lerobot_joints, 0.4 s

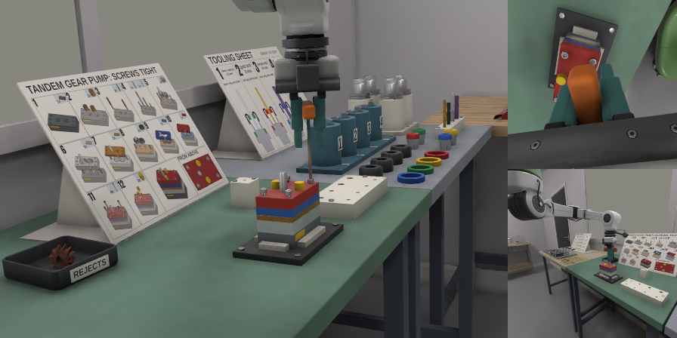R joints -13 94 103 112 -88 -77 167, 621 -266 997, 1 0 -100, -100 -5 -1, 21. Torso joints 479. Base. Camera 612 724 1169, 10 -97 -21, -99 -8 -6
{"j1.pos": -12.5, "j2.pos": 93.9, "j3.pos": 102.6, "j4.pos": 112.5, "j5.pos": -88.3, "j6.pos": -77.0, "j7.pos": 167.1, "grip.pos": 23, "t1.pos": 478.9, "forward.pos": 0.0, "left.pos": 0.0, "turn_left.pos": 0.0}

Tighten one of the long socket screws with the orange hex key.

{"j1.pos": -13.0, "j2.pos": 95.5, "j3.pos": 101.5, "j4.pos": 112.4, "j5.pos": -90.7, "j6.pos": -77.4, "j7.pos": 138.5, "grip.pos": 0, "t1.pos": 474.8, "forward.pos": -0.2, "left.pos": 0.0, "turn_left.pos": 0.0}
